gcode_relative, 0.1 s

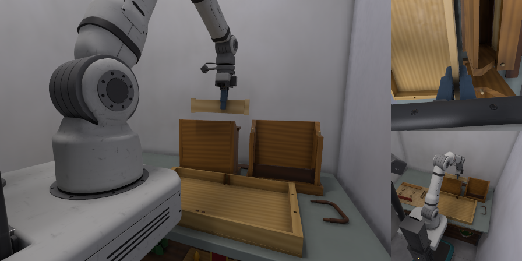R 575 -52 321, 0 3 -100, 99 11 0, 7. Base. Camera -180 -320 343, 88 46 -15, 46 -89 -1

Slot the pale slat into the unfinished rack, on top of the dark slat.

G91 G1 X6.4 Y-22.1 Z-0.1 A0.0 B0.0 C0.0 S0.2
